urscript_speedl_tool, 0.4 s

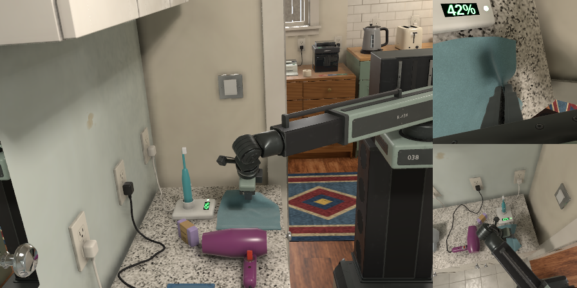R 55 661 1249, 1 84 54, 12 -53 84, 4. Camera 714, -3 36 93, 100 8 0

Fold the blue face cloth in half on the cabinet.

speedl(in_tool([0.003, -0.071, -0.107, -0.30, 0.03, 0.00]), a=5)
rq_move(255)
